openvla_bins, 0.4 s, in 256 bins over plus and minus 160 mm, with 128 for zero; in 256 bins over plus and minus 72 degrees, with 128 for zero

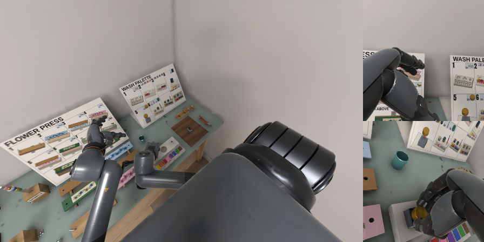R -160 189 704, 0 60 80, 2 -80 60, 18, tips 15 29 123, 25 64 125, 6 63 125, -14 43 57. L -306 28 561, 24 -18 95, 79 60 -8, 96, tips 17 13 122, 29 -106 123, 6 -107 125, -18 -107 121. Base. Camera 1535, 0 -61 -79

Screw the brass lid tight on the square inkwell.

127 127 128 128 137 140 8 129 128 128 128 128 128 128 128 128 128 128 128 128 128 128 128 128 128 255 128 128 128 128 128 128 128 128 128 128 128 128 128 128 128
